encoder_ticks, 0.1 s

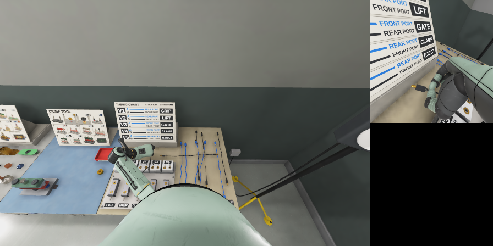R joints -47 16 86 -45 -102 116, 551 261 92, 35 8 -93, 30 -95 4, 0, tips 23 46 129, 26 62 131, 8 54 76, -13 52 68. Torso joints 705. Base. Head 0 49. Camera 108 0 903, 66 0 -75, 0 -100 0
1517,2228,3032,1539,887,3370,0,23,46,129,26,62,131,8,54,76,-13,52,68,705,0,0,2048,2049,2603

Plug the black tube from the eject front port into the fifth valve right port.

1512,2204,3100,1503,890,3247,0,25,67,116,30,42,116,8,53,76,-13,52,68,705,0,0,2048,2050,2603
